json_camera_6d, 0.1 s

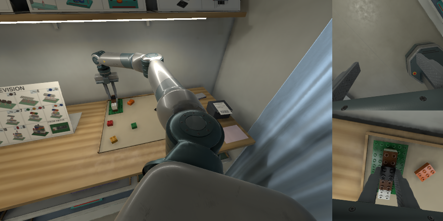R -373 -98 850, -2 76 65, 96 -17 22, 31. L -568 390 -213, 0 75 66, 30 -63 72, 128. Base. Head -72 41. Camera 579, 0 -75 -66
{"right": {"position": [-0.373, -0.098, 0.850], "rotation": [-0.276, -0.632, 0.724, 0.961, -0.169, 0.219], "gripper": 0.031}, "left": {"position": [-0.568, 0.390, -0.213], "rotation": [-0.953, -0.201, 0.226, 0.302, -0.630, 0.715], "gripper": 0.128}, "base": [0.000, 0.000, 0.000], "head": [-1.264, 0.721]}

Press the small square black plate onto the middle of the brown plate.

{"right": {"position": [-0.371, -0.091, 0.857], "rotation": [-0.276, -0.630, 0.726, 0.961, -0.176, 0.212], "gripper": 0.021}, "left": {"position": [-0.568, 0.391, -0.213], "rotation": [-0.953, -0.200, 0.227, 0.302, -0.630, 0.715], "gripper": 0.128}, "base": [0.000, 0.000, 0.000], "head": [-1.264, 0.721]}
